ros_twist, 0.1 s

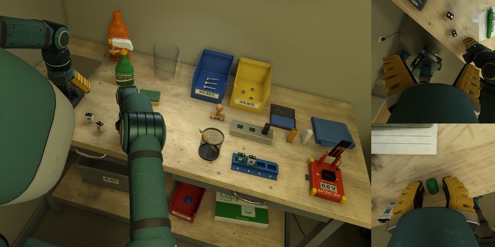R 649 115 13, 0 0 -100, -31 -95 0, 38. L 569 287 236, 0 0 -100, 50 -87 0, 87. Camera -26 -190 851, 69 10 -71, 25 -96 11

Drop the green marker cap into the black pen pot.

right_twist: {linear: {x: 0.000, y: 0.000, z: 0.000}, angular: {x: 0.00, y: 0.00, z: 0.00}}
right_gripper: {position: 0.027}
left_twist: {linear: {x: 0.000, y: 0.000, z: 0.000}, angular: {x: 0.00, y: 0.00, z: 0.00}}
left_gripper: {position: 0.087}
